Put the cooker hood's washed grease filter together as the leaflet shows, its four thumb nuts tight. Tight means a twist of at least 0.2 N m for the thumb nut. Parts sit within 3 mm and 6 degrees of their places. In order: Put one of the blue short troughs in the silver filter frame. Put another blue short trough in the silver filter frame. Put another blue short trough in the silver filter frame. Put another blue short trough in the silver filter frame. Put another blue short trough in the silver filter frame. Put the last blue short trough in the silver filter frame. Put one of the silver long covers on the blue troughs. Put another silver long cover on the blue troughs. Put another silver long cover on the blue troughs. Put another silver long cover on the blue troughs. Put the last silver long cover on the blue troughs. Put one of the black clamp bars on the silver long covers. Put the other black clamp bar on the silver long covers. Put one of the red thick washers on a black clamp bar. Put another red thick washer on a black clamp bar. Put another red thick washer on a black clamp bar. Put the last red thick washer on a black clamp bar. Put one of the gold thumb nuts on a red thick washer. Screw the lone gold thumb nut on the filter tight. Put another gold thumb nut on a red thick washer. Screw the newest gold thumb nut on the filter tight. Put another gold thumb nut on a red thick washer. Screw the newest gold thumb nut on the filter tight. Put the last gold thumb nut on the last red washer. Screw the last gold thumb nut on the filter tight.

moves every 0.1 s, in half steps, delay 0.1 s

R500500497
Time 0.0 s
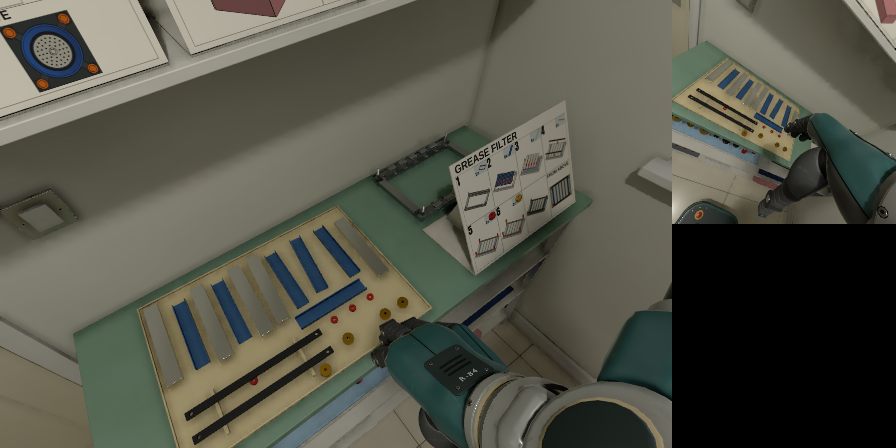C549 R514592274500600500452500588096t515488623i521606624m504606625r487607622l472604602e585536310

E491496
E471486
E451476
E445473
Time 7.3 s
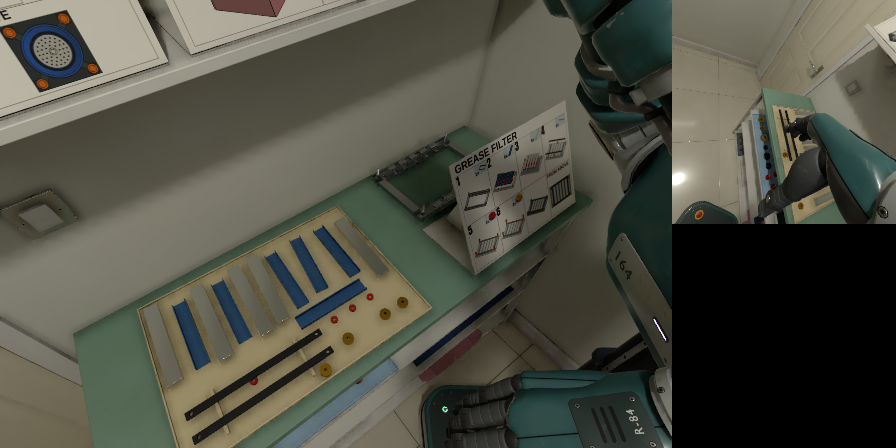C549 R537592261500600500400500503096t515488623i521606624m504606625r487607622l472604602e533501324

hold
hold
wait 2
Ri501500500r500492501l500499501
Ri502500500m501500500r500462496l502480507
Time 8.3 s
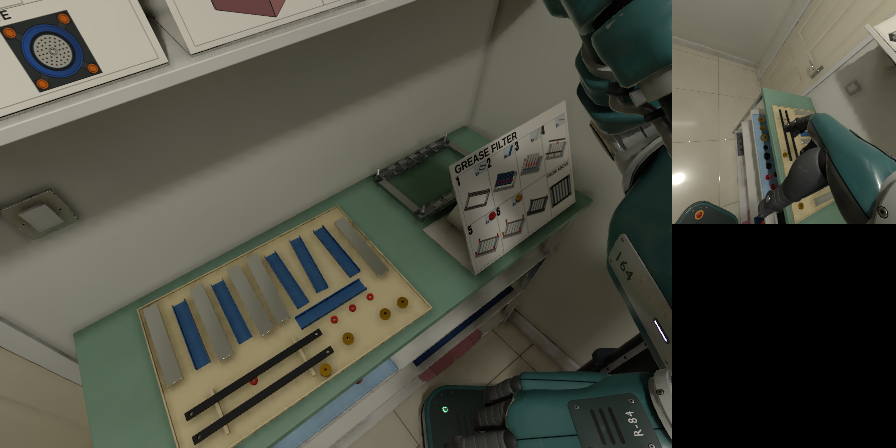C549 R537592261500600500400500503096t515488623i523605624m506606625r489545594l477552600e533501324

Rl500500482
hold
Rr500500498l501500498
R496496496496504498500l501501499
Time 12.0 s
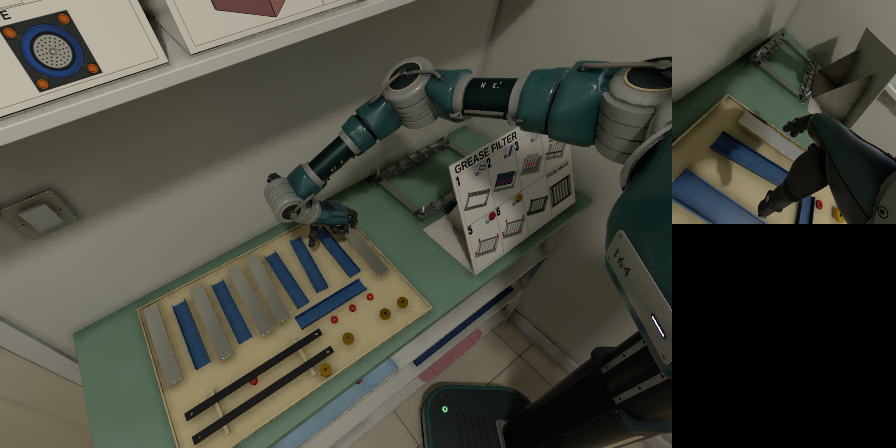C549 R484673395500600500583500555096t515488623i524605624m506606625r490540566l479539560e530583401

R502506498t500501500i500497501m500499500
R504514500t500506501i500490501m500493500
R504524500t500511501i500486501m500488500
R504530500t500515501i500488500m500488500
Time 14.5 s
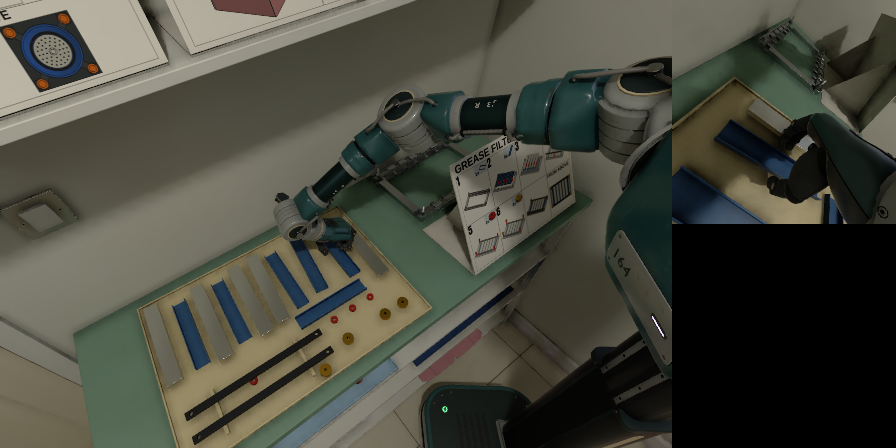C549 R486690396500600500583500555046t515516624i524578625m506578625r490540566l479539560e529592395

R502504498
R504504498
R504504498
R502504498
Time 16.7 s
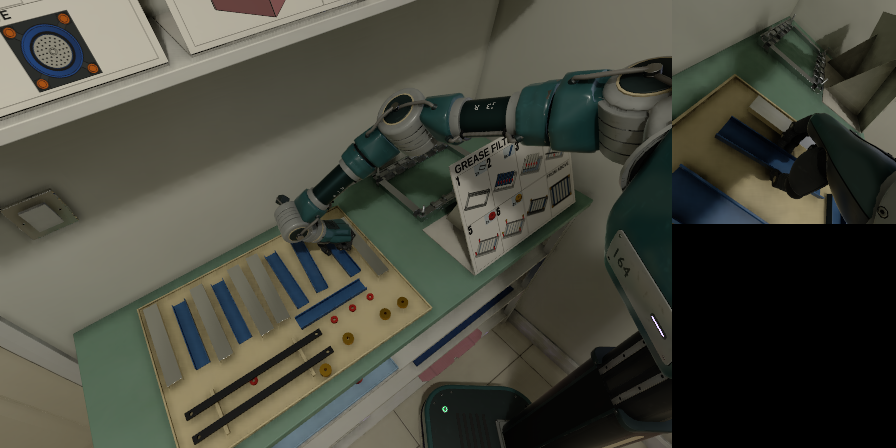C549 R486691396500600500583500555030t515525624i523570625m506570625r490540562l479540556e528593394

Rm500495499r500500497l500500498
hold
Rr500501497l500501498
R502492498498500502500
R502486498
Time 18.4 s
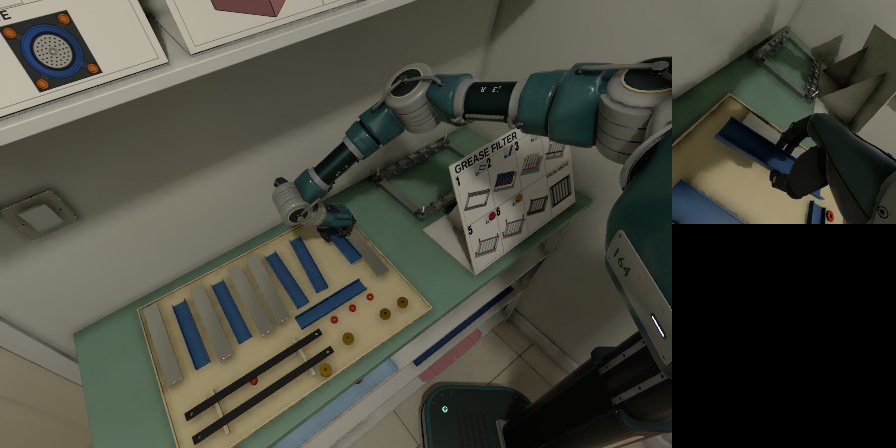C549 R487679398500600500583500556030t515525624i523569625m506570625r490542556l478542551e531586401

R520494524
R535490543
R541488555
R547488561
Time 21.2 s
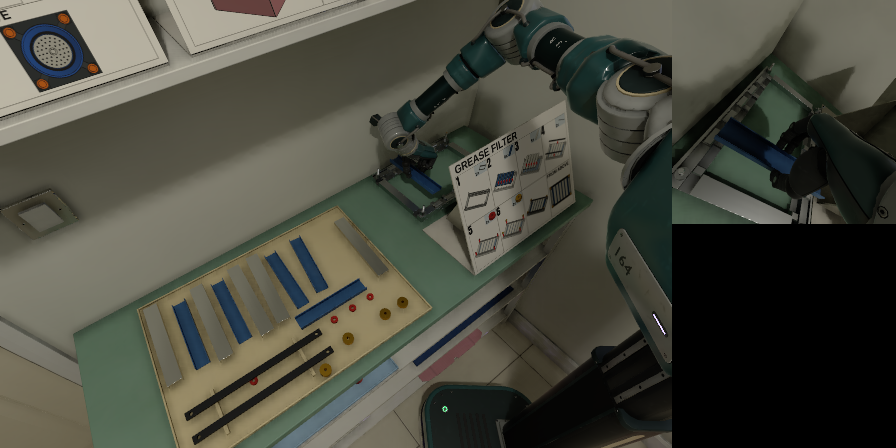C549 R547677456500600500583500556030t515525624i523569625m506570625r490543556l478542551e581569429

R557506539
R557506537500500500500
R545504525
R528500515
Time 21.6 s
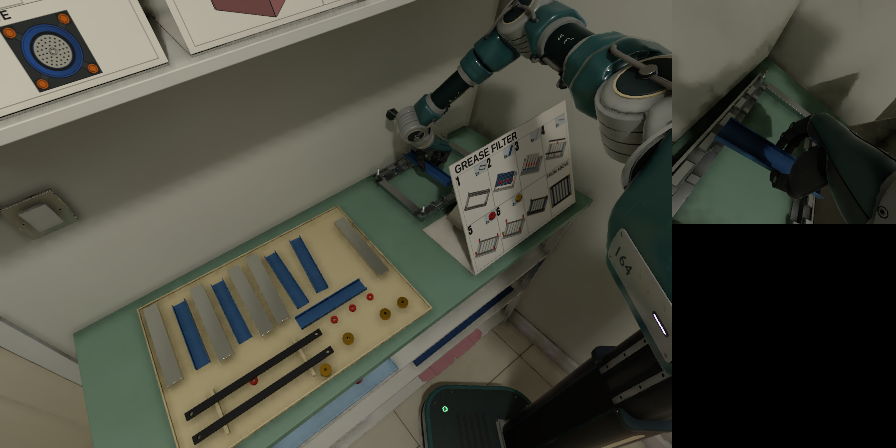C549 R559678464500600500583500556030t515525624i523569625m506570625r490543556l478542551e586567429

R514498506
hold
hold
R500498496
hold
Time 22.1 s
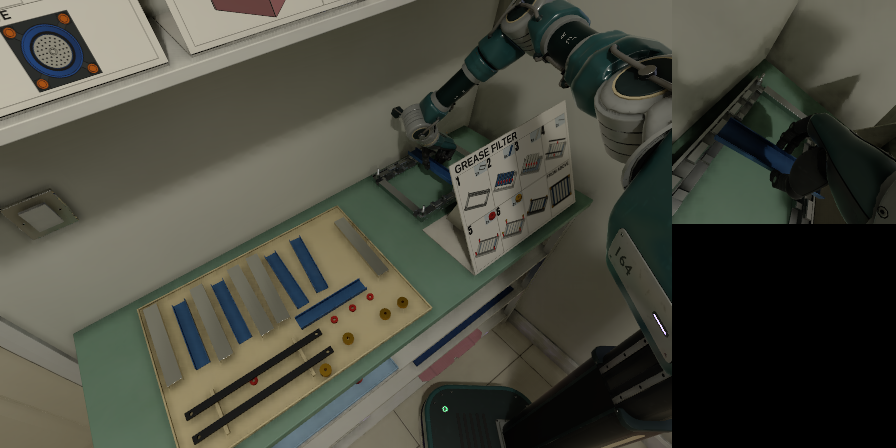C549 R561678466500600500583500556030t515525624i523569625m506570625r490543556l478542551e588566429

hold
hold
R500500496
hold
hold
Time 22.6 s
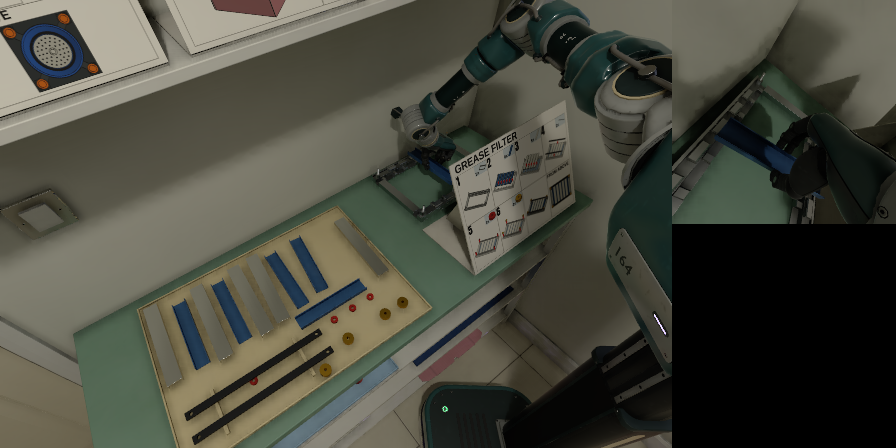C549 R561679465500600500583500556030t515525624i523569625m506570625r490543556l478542551e588566429

hold
R512498504
R524498512
R540498523
R551498531
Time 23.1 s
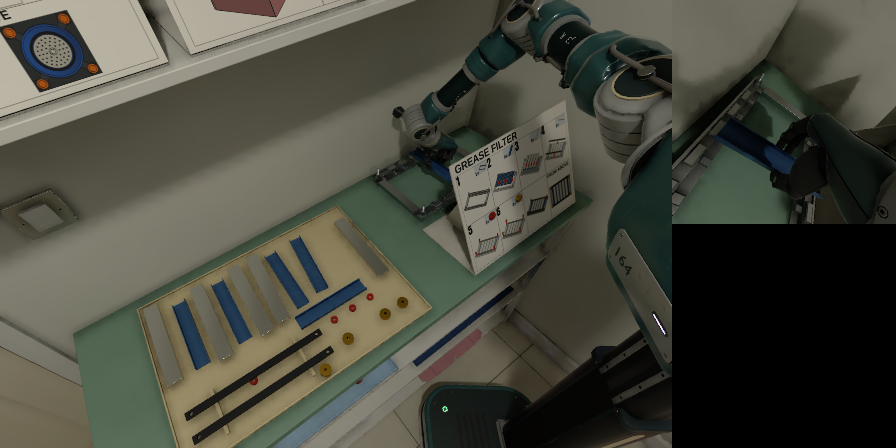C549 R563679467500600500583500556030t515525624i523569625m506570625r490543556l478542551e589566429

R557500535
R555500537
R555500535
R549500531
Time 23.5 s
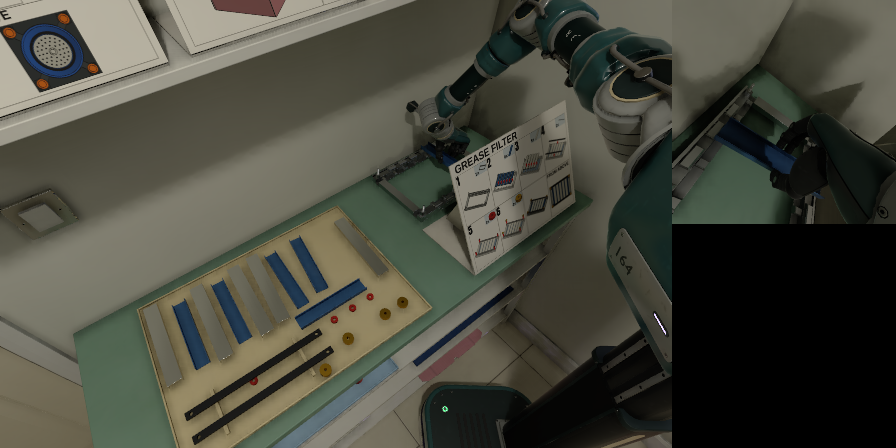C549 R574679474500600500583500556030t515525624i523569625m506570625r490543556l478542551e592564429

R538500523t502511498m500496499
R526498513
R514498504
hold
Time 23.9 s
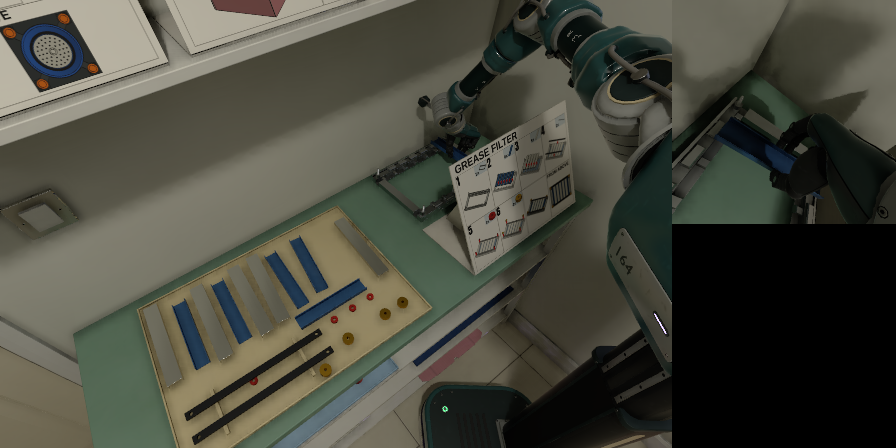C549 R582680480500600500583500556030t515525624i523569625m506570625r490543556l478542551e593563429

R500498498
hold
hold
R504502500
R510504504498498498500
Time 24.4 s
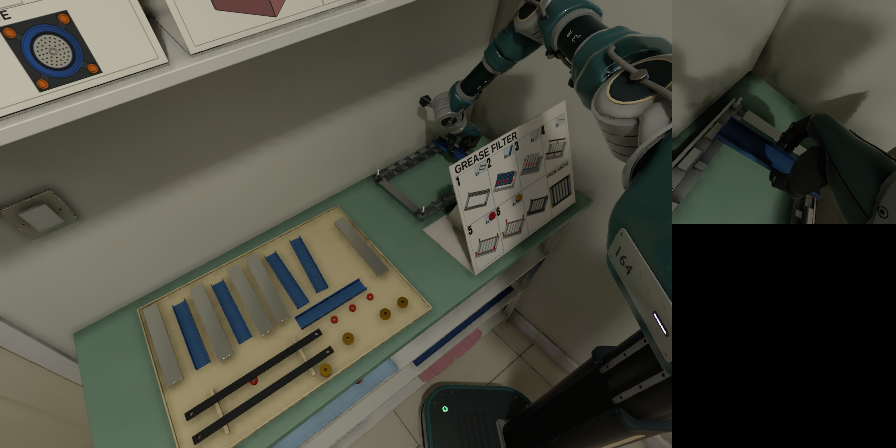C549 R583680480500600500583500556030t515525624i523569625m506570625r490543556l478542551e593563429

R516508510
R520510512
R520514512498500498500
R518516510
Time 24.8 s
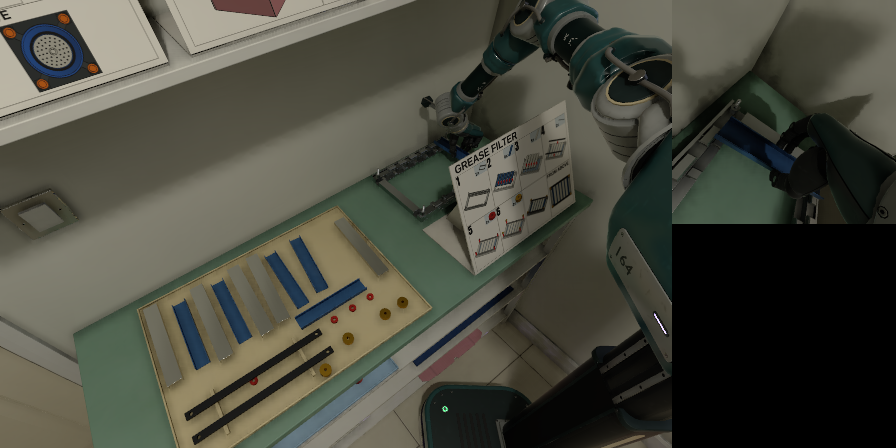C549 R585682482501600499582500557030t515525624i523569625m506570625r490543556l478542551e592565429

R510516504
R504510498
R500504496
hold
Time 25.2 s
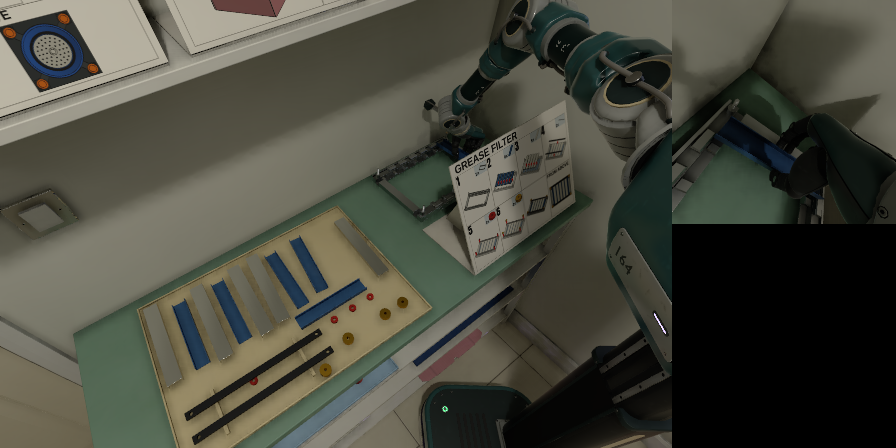C549 R588685484502600498582500557030t515525624i523569625m506570625r490543556l478542551e589568429

hold
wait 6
R502500496
R504502496
R504502496t500510498
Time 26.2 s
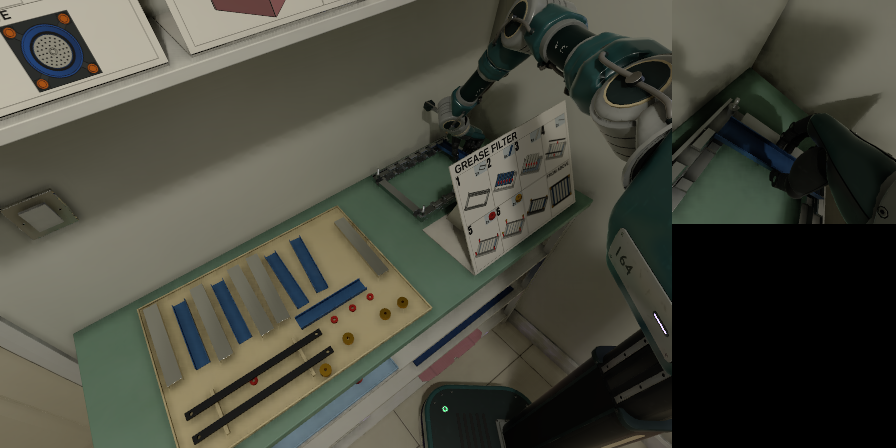C549 R588686484502600498582500557030t515525624i523569625m506570625r490543556l478542551e588568429

R502502496
R502504496
R502506496
hold
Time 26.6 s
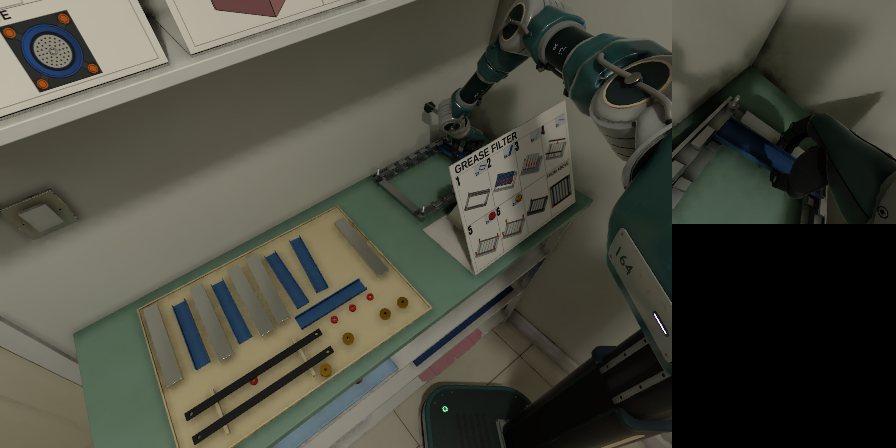C549 R588687484502600498582500557030t515525624i523569625m506570625r490543556l478542551e588569429

hold
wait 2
R500498498504502502500
hold
R502500496502500502500
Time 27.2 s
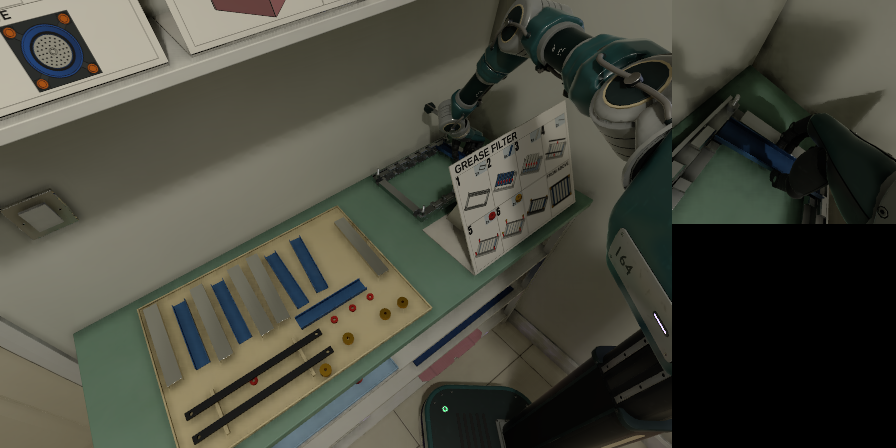C549 R588688484501600499583500556030t515525624i523569625m506570625r490543556l478542551e587570429

R502500496
R502500498
R500502496
hold
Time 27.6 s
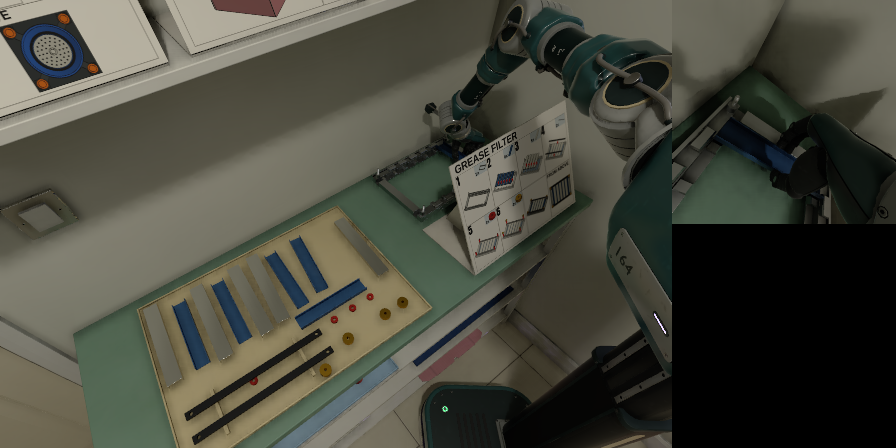C549 R588688484500600500583500556030t514525624i523569625m506570625r490543556l478542551e587570429

R500502496
R502498498
Rt502511497i500496499
hold
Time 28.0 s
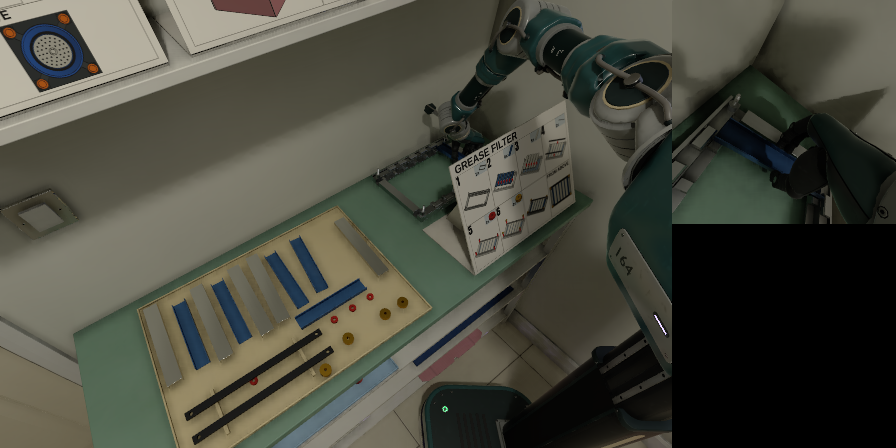C549 R588689484500600500583500556030t514524624i523569625m506570625r490543556l478542551e587570429

hold
hold
hold
R502498496
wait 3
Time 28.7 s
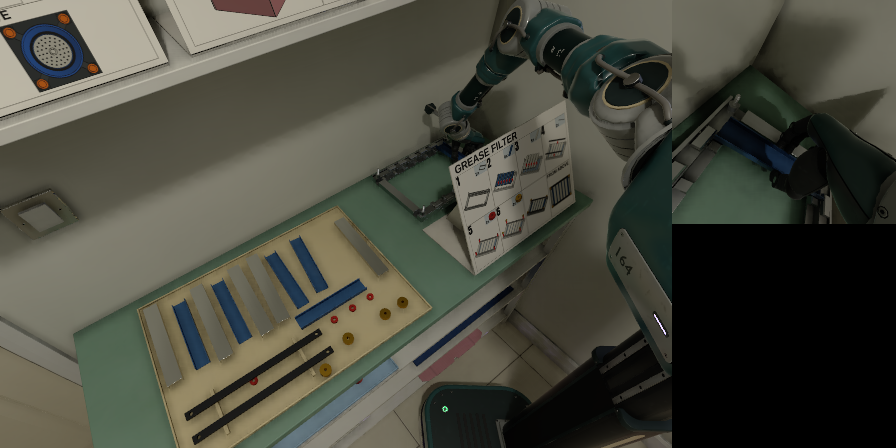C549 R588689484500600500583500556029t515524624i524569625m506570625r490543556l478542551e587570429

hold
R502500496t501506499i500498500m500498500
Rt500499500i500499500m500499500
Ri500501500m500501500
Rt500499500i500502500m500502500
Ri500503500
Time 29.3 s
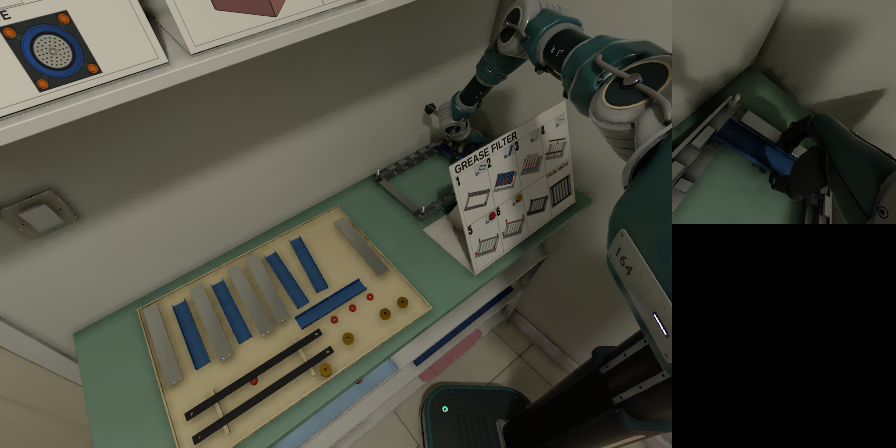C549 R588689484500600500583500556032t515522624i524569625m506569625r490543556l478542551e587570429

hold
Rm500503500
Ri500503500
hold
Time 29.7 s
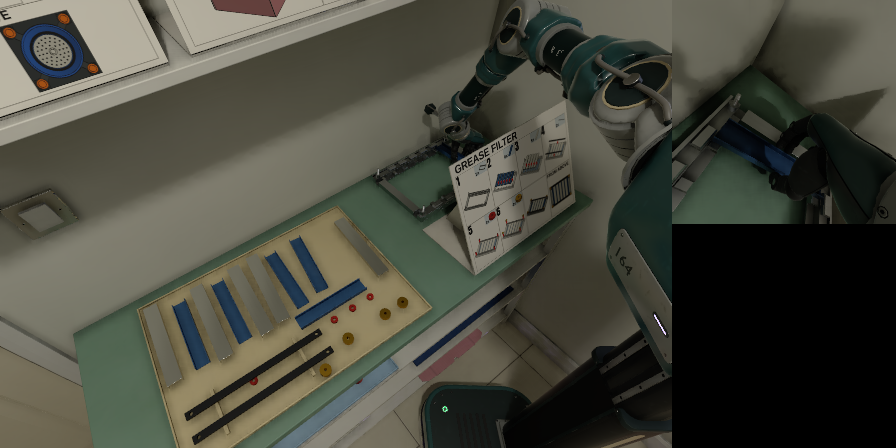C549 R588689484500600500583500556033t515522624i524569625m506571624r490543556l478542551e587570429

Ri500504501m500503501
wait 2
R504492498i500504501
R504484498
R502480496i501504501
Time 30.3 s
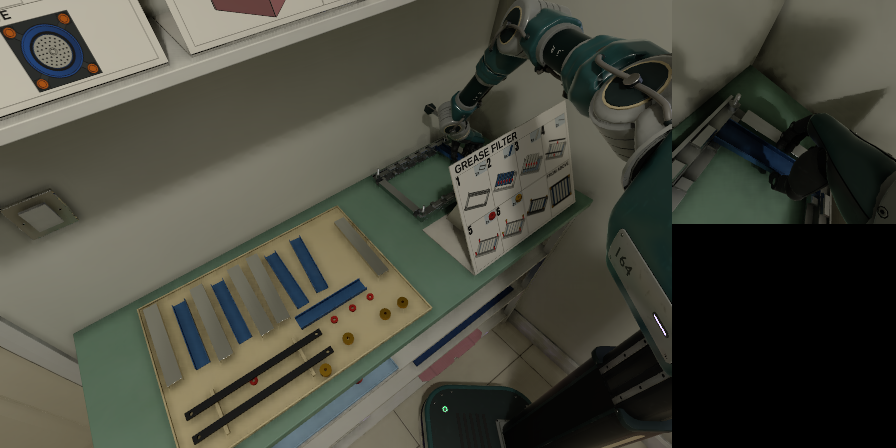C549 R588688484500600500583500556034t515522624i523570625m506573625r490543556l478542551e587570429

R500480494i500500499m500499500r500499502l500499501
R500480496t500499500i500499499r500500504l501497503
R500482498r500499504l501498505
R500488498r500497505
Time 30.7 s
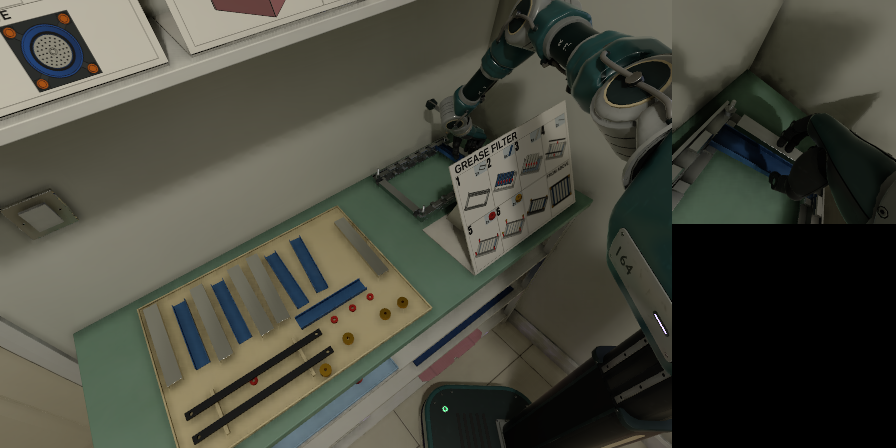C549 R588684484500600500583500556036t515522624i524573625m506573625r490543558l478540552e590566429

Rr500497504l500500502
R500498496r500499504l500501503
Rr500500502
R498498498r500500502l500500503
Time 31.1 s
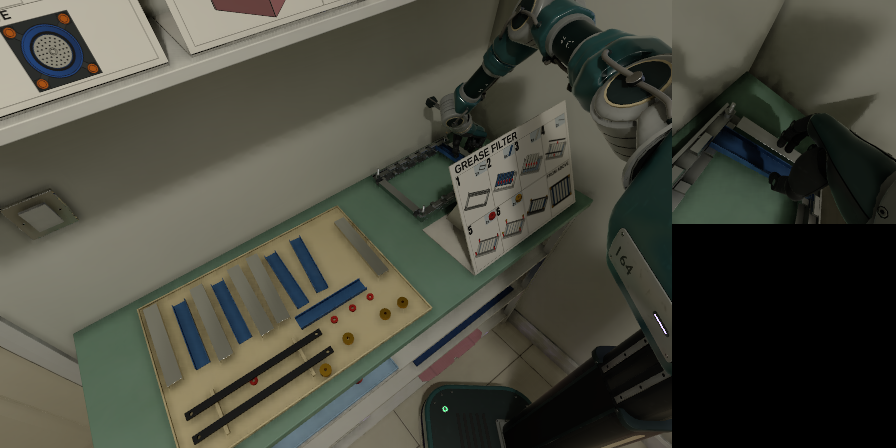C549 R588683484500600500583500556036t515521624i524573625m506573625r490540563l478539556e591566429

R488500512r500500502
R477504526
R467508535
R465508539
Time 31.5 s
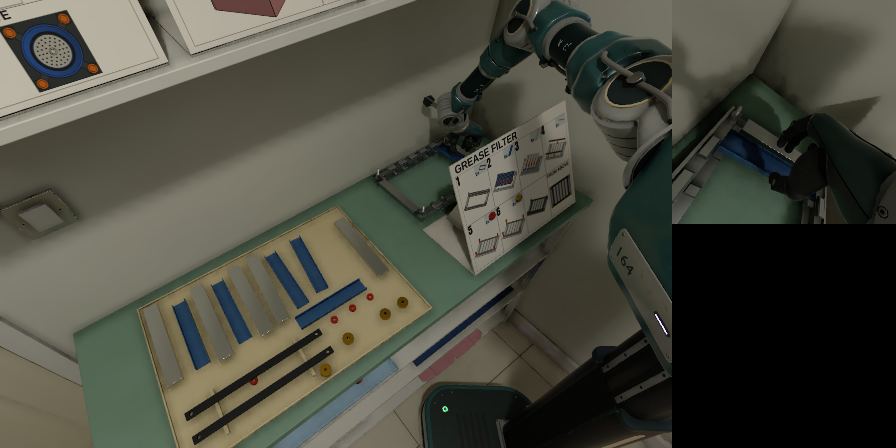C549 R586684487500600500583500556036t515521624i524573625m506573625r490540566l478539559e588568429

R473510531
R480514518
R490514506
R498510500
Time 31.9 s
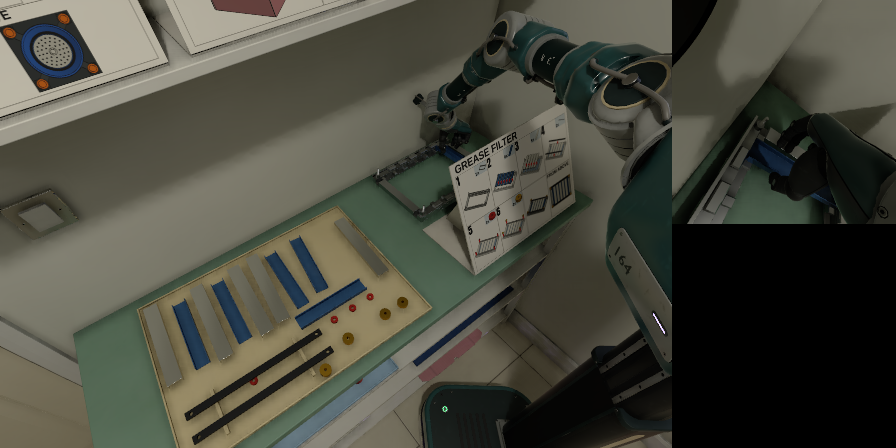C549 R579687494500600499583500556036t515521624i524573625m506573625r490540566l478539559e581576428

R502504496
hold
hold
hold
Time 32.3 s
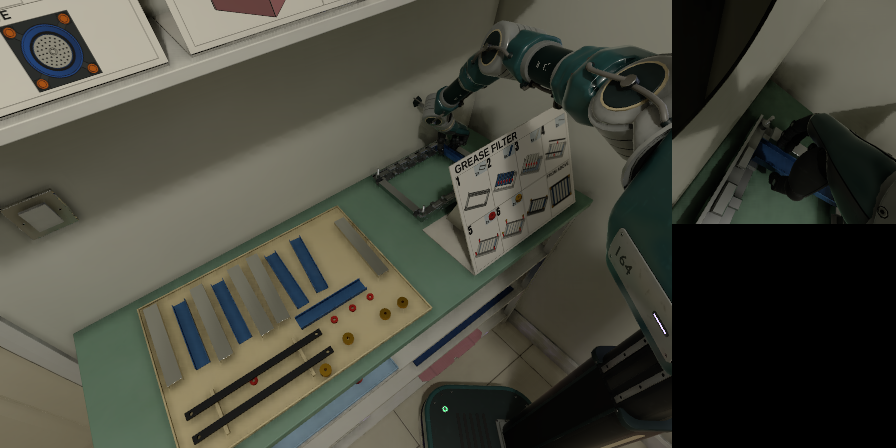C549 R579689495500600500583500556036t515521624i524573625m506573625r490540566l478539559e580579427

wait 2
R502496496
R504494494
hold
R502496496
hold
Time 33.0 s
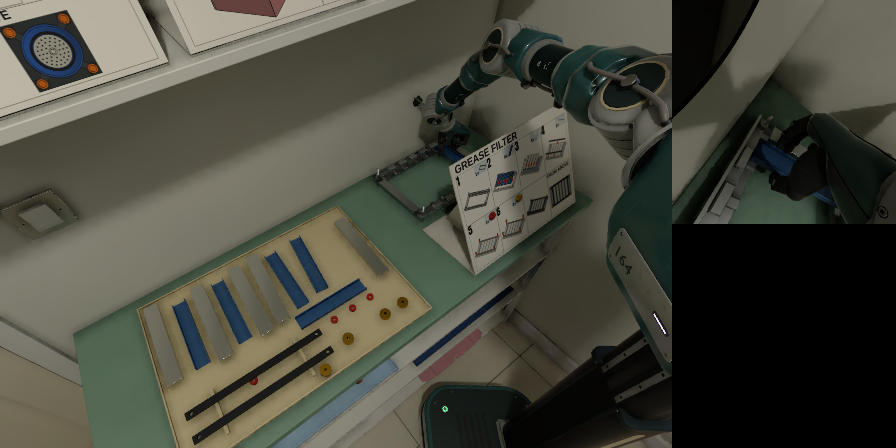C549 R579688495500600500583500556036t515521624i524573625m506573625r490540566l478539559e580578427

hold
R502496496
R504496496
R504496498
R504496498
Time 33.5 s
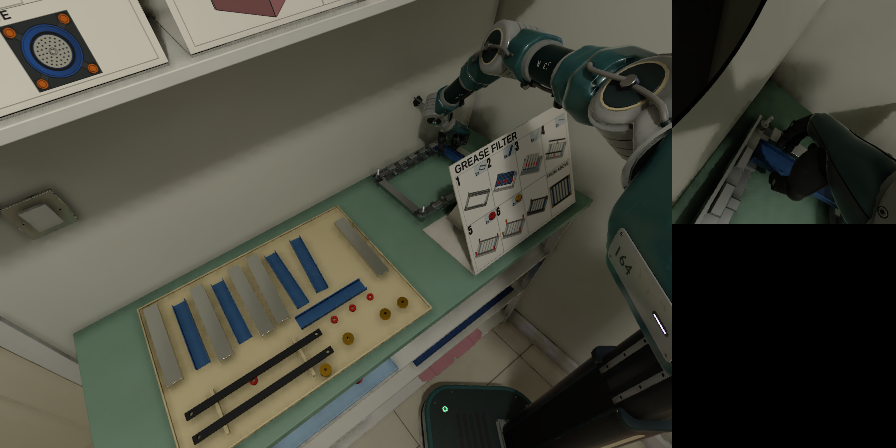C549 R580688495500600500583500556036t515521624i524572625m506573625r490540566l478539559e580578427

R504496498
hold
R504496498
hold
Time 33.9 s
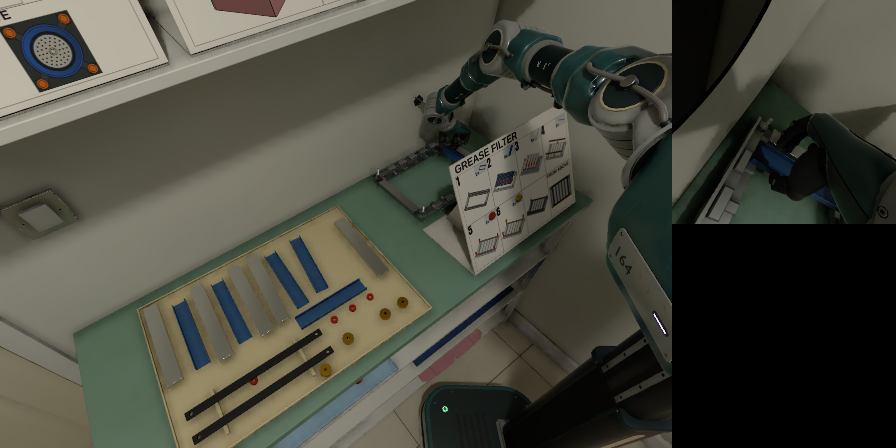C549 R580688496500600500583500556036t515521624i524572625m506573625r490540566l478539559e580579427

R504498496
hold
hold
hold
R504490492t500496500i500504500m500505500
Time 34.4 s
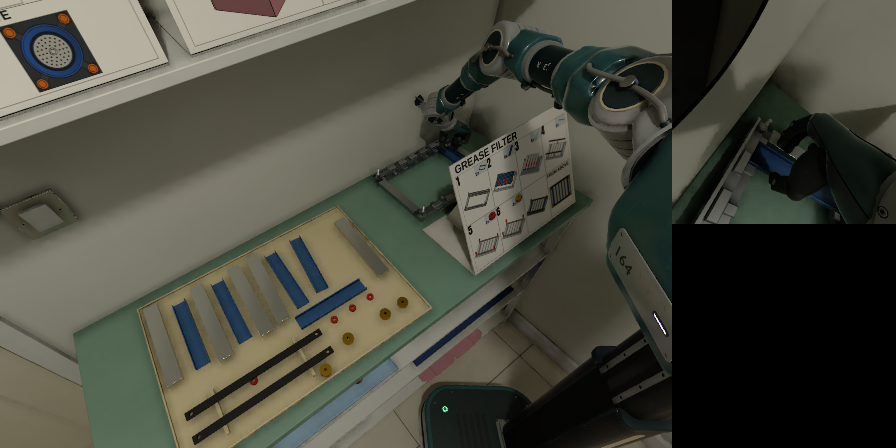C549 R580688496500600500583500556036t515521624i524572625m506572625r490540566l478539559e580579427

R506482486
R508472476
R505470466m500501500
R503470458m500499500
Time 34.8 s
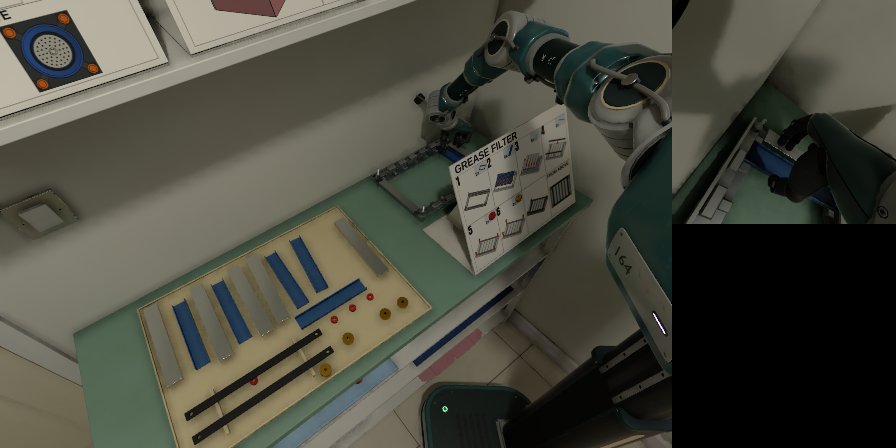C549 R581685494500600500583500556043t515518624i524576625m506577625r490540566l478539559e583574428

R501474454m500499500
R499476454
R495478458
R497482466
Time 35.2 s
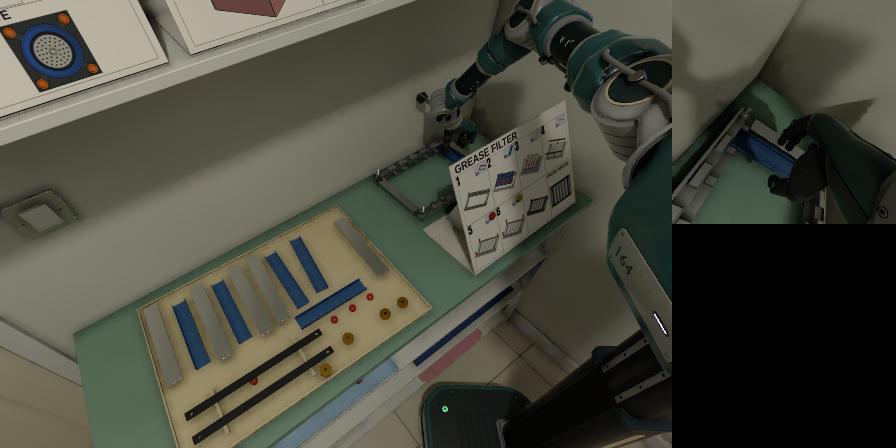C549 R581680485500600500583500556044t515518624i524576625m506576625r490540566l478539559e591565429

R500488476
hold
hold
hold
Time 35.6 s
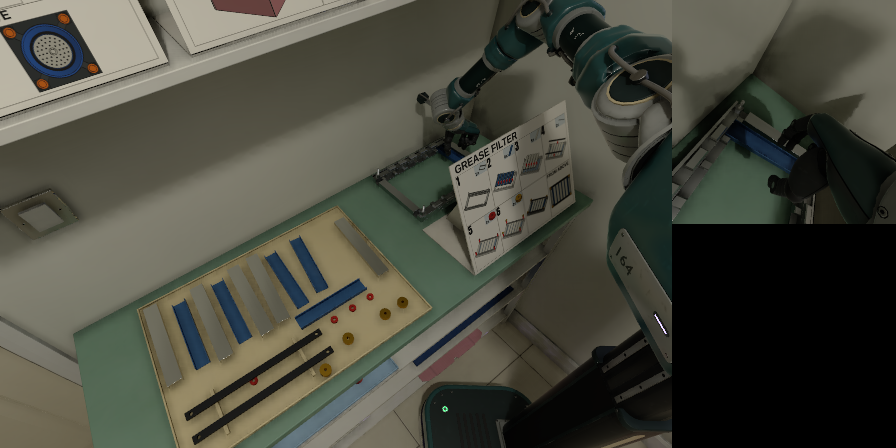C549 R581677480500600500583500556044t515517624i524576625m506576625r490540566l478539559e594562429

hold
hold
hold
R500500498
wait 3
R502498496 B503502500
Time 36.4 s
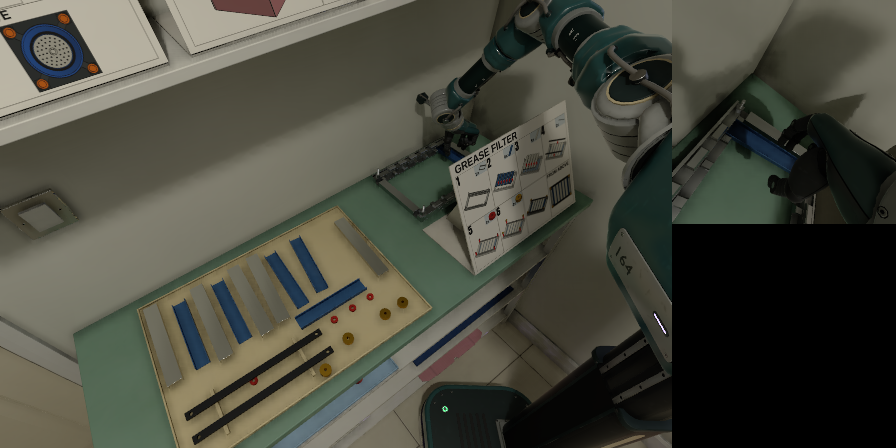C549 R580678481500600500583500556044t515517624i524576625m506576625r490540566l478539559e594562429

B513509500
B526519499
B537528499
B542532500
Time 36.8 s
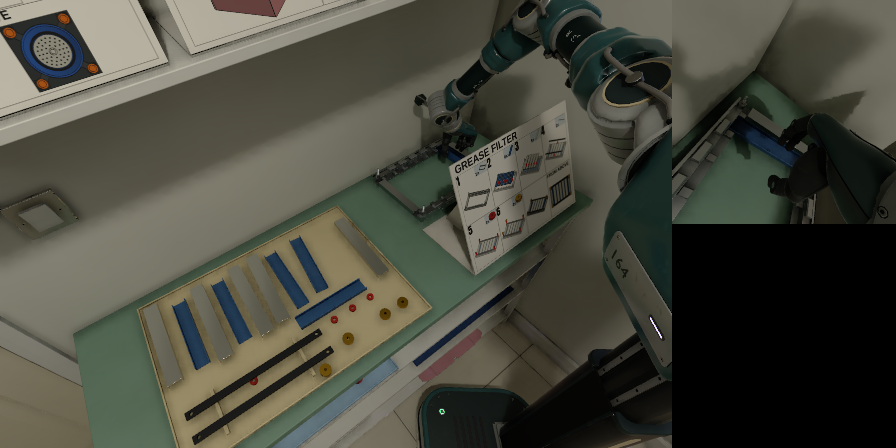C549 R577678478500600500583500556044t515518624i524576625m506576625r490540566l478539559e589562426

B541531500
B534525499
B522516499
B509506500
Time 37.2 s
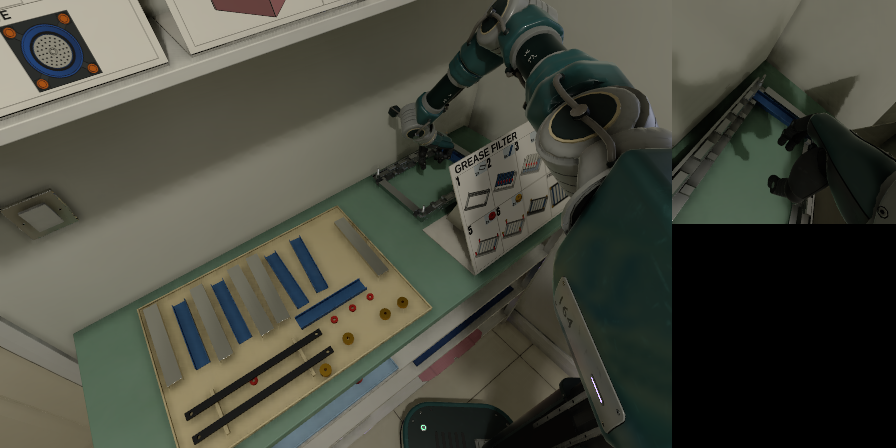C549 R557677464501600500583500556044t515517624i524576625m506576625r490540566l478539559e571562414

hold
hold
hold
hold
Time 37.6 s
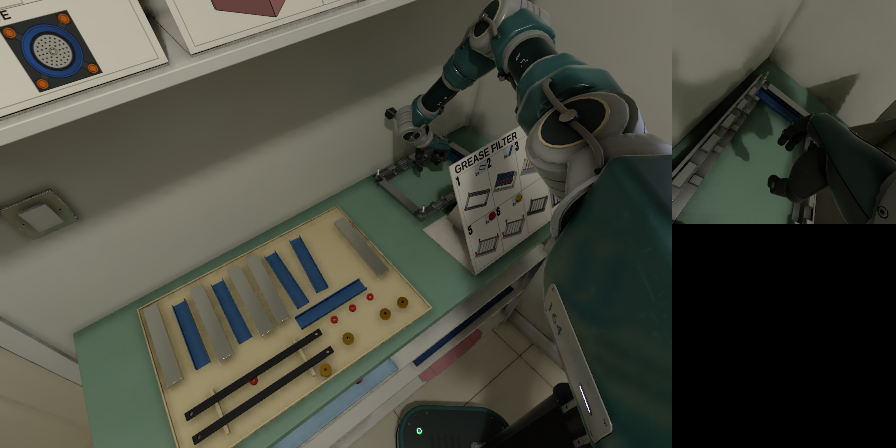C549 R557678464500600500583500556044t515517624i524576625m506576625r490540566l478539559e569563412

hold
hold
hold
hold
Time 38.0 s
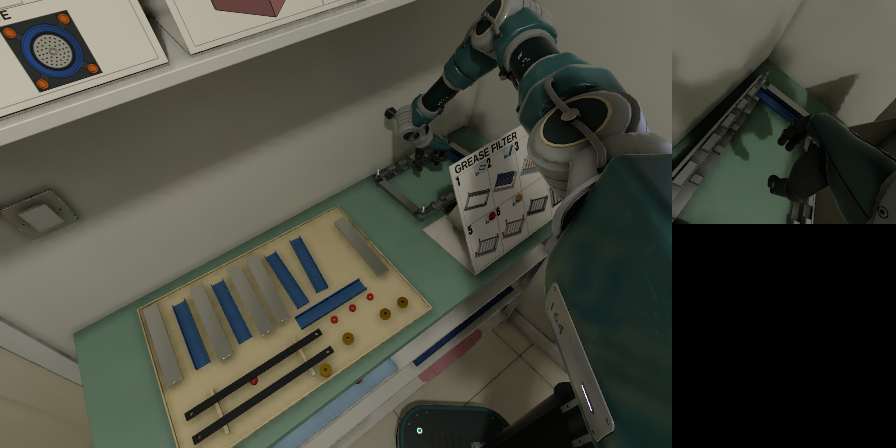C549 R556678463500600500583500556044t515517624i524576625m506576625r490540566l478539559e569562412

hold
R498498496
R488498486
R473498473
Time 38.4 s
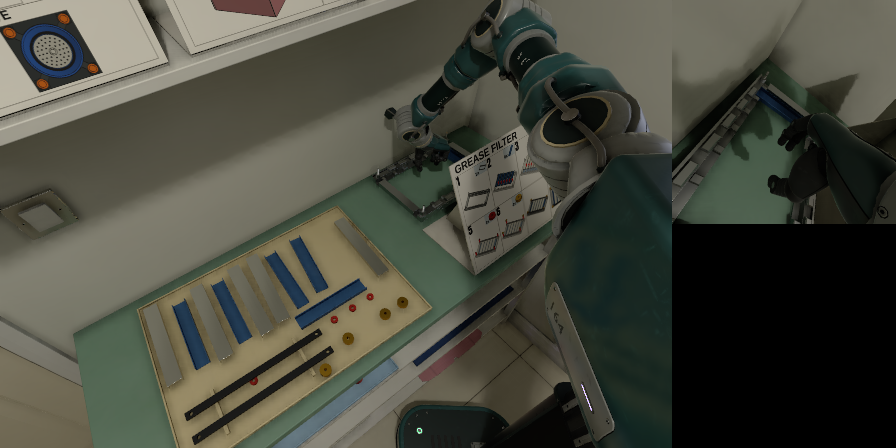C549 R556678464500600500583500556044t515517624i524576625m506576625r490540566l478539559e569562412

R455498457
R439498447
R431498444
R429500444
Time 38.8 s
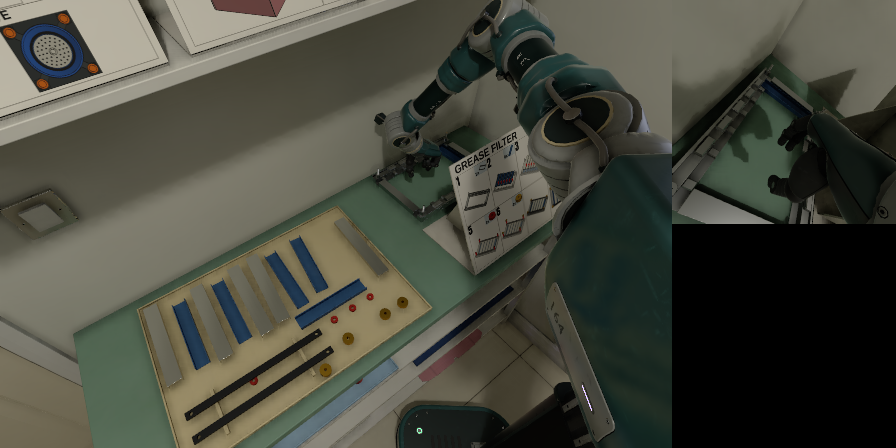C549 R547678456500600500583500556044t515517624i524576625m506576625r490540566l478539559e568563412

R431500444
R435498443
R435496441
R433496440
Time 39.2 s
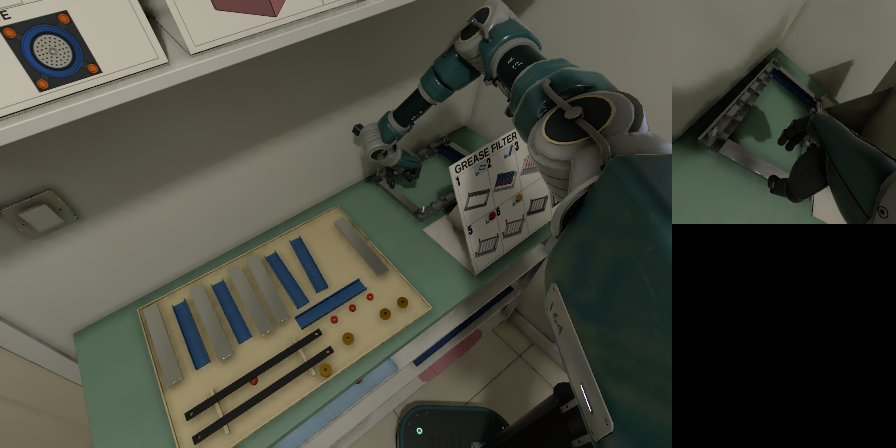C549 R532677445500600500583500556044t515517624i524576625m506576625r490540566l478539559e562567412

R433496442
R433496442
R435498441
R437500441
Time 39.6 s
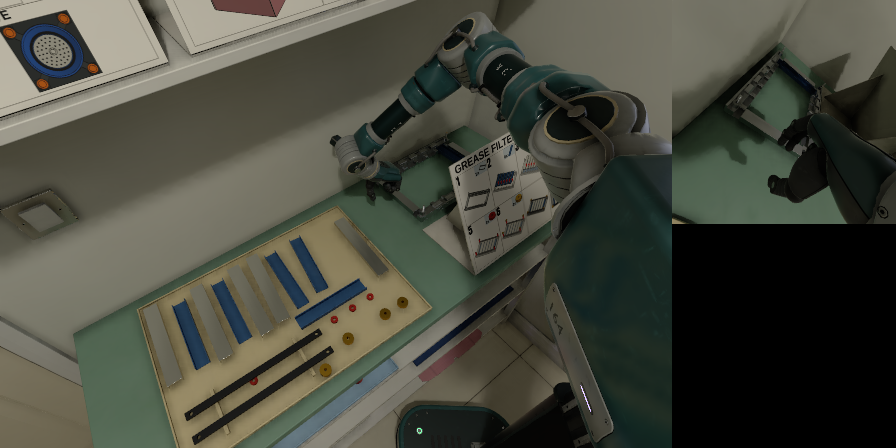C549 R517677432500600500583500556044t515517624i524576625m506576625r490540566l478539559e555571411

R437502439500504500500
R437504437e442522483
R439504437500506502500
R439502439500506502500
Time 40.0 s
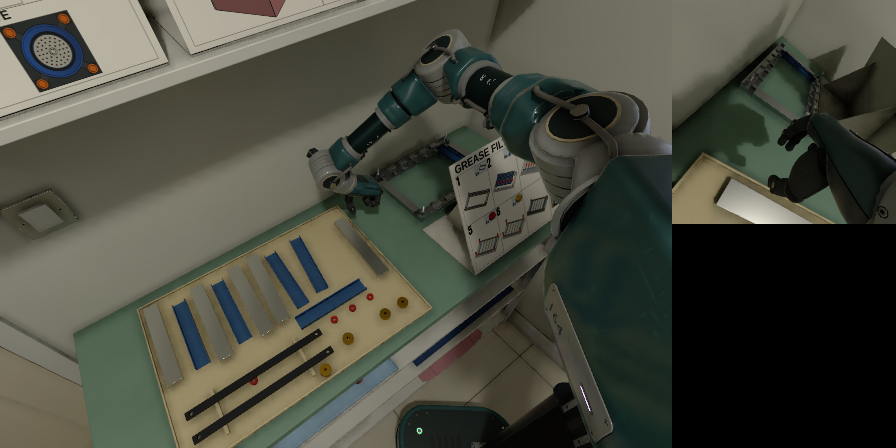C549 R503677420501600500584500554044t515517624i524576625m506576625r490540566l478539559e544576408

R441502439500506500500
R439502437500504500500
R441502437500504500500
R443504439500506500500
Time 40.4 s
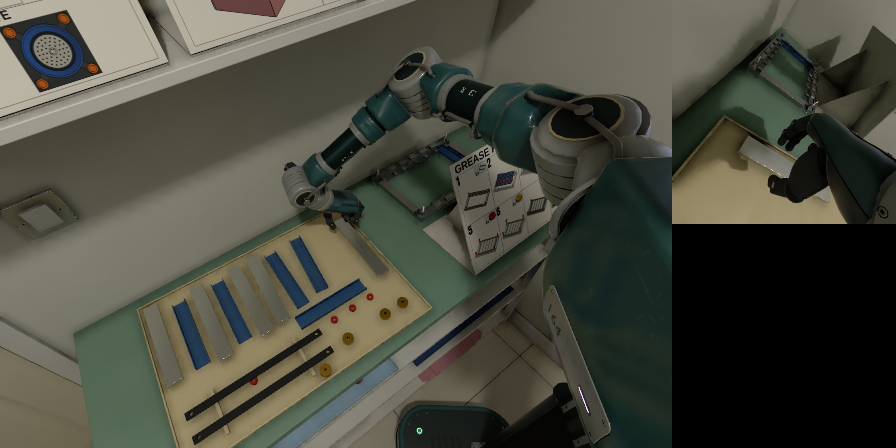C549 R490678407500600500586500551044t515517624i524576625m506576625r490540566l478539559e532581403

R441506437500506500500
R439506437500506500500
R439512437
R445520443500504502500
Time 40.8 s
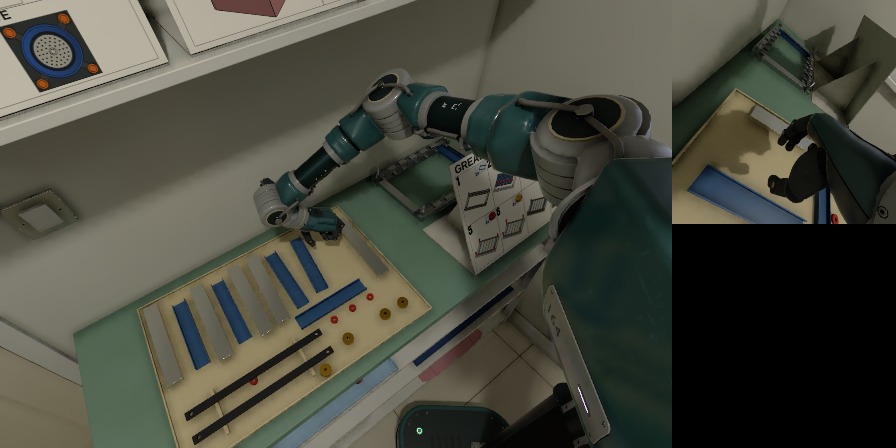C549 R476680395500600500588500547044t515517624i524576625m506576625r490540566l478539559e520586395

R463524459
R482520478
R494512492
hold
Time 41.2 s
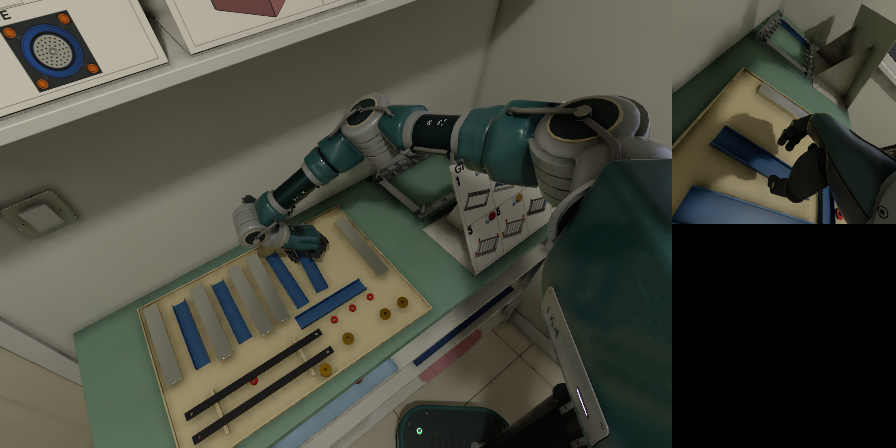C549 R467684386500600500589500546044t515517624i524576625m506576625r490540566l478539559e511591386

hold
hold
hold
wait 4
R504502500
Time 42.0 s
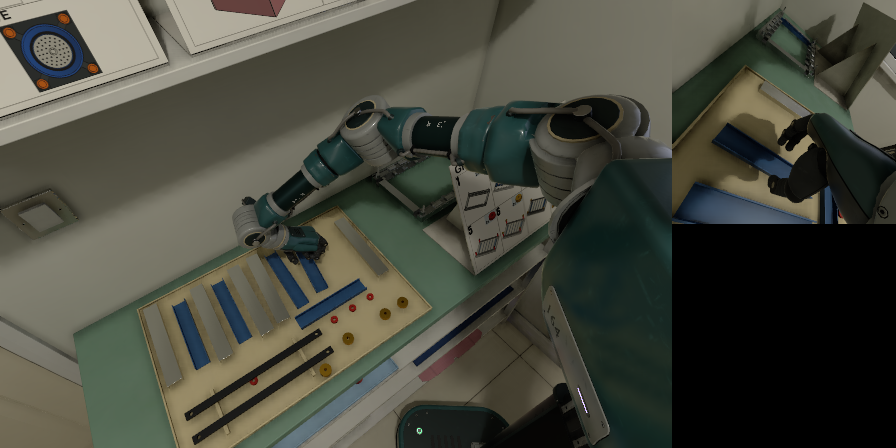C549 R467685386500600500589500546044t515517624i524576625m506576625r490540566l478539559e511592386

R504506500500498500500
R504512500
R502516500
R502520500
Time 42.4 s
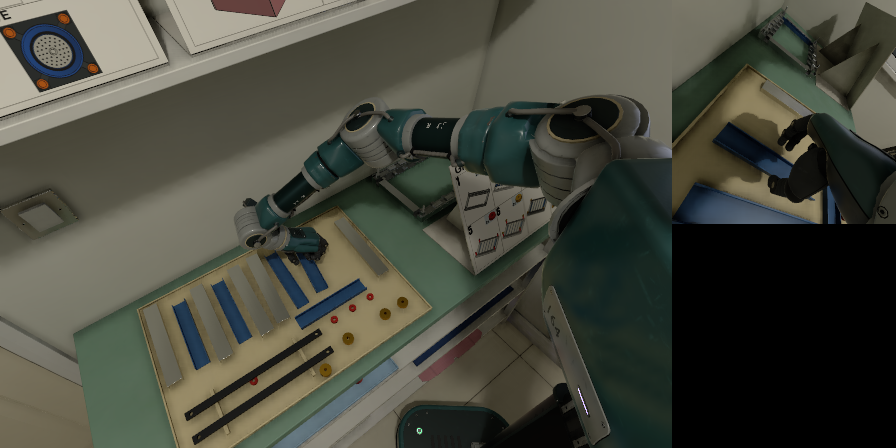C549 R467687386500600500589500546044t515517624i524576625m506576625r490540566l478539559e511592386

R504520498
R504514498
R502506498
hold
